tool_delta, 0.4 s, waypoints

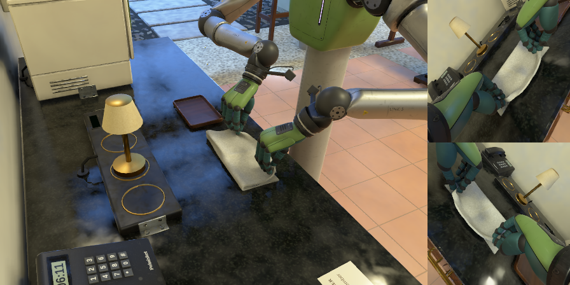R 78 570 859, -5 100 -4, -70 -6 -71, 0, tips 20 46 122, 24 58 127, 3 51 124, -13 48 122, -28 50 110. L 144 567 693, -7 100 2, 100 7 -5, 0, tips 15 -37 125, 22 -51 126, 2 -49 126, -12 -47 121, -28 -49 109. Camera 600, 1 59 81, 100 -1 0

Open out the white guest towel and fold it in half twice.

R499502507500500500501t500525486i495477490m501494497l500500500 L499499507500500500500t504465483i497522489m503509494r500500500
